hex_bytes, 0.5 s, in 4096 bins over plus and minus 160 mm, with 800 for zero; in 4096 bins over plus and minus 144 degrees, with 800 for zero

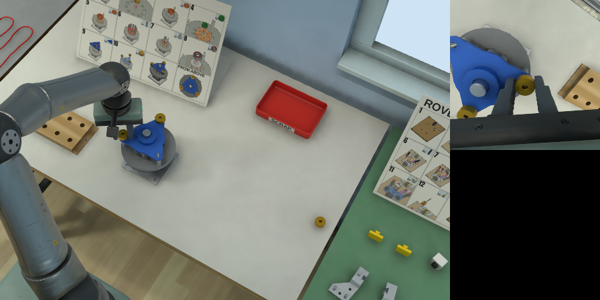R -207 1351 856, 0 100 0, -100 0 -8, 26. Base. Camera 2303, 3 86 52, 100 -3 0

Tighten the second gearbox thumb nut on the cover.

7FF7FD7F58008029D9FEF800800800
